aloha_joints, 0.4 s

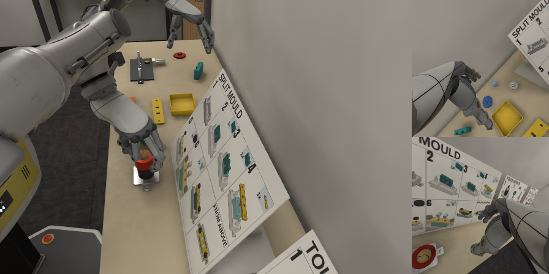R joints 129 36 -82 104 -81 101 -61, 445 35 190, 0 0 -100, 87 -49 0, 66, tips 12 11 135, 25 94 136, 6 94 135, -11 43 70. L joints 33 95 11 120 94 -95 40, 494 460 245, 0 0 -100, -100 0 0, 104, tips 9 10 133, 25 -112 135, 7 -113 135, -11 -113 131. Torso joints 480. Camera 602 -385 625, -4 75 -66, 100 8 4
[0.580, 1.659, 0.193, 2.097, 1.648, -1.651, 0.695, 1.00, 0.009, 0.010, 0.133, 0.025, -0.112, 0.135, 0.007, -0.113, 0.135, -0.011, -0.113, 0.131, 2.245, 0.637, -1.434, 1.816, -1.422, 1.760, -1.060, 0.64, 0.012, 0.011, 0.135, 0.025, 0.094, 0.136, 0.006, 0.094, 0.135, -0.011, 0.043, 0.070, 0.480]

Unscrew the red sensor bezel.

[0.582, 1.659, 0.191, 2.097, 1.648, -1.649, 0.696, 1.00, 0.009, 0.010, 0.133, 0.025, -0.112, 0.135, 0.007, -0.113, 0.135, -0.011, -0.113, 0.131, 2.348, 0.428, -1.576, 1.658, -1.254, 1.748, -0.797, 0.76, 0.011, 0.004, 0.134, 0.026, 0.098, 0.136, 0.006, 0.099, 0.135, -0.011, 0.043, 0.071, 0.480]
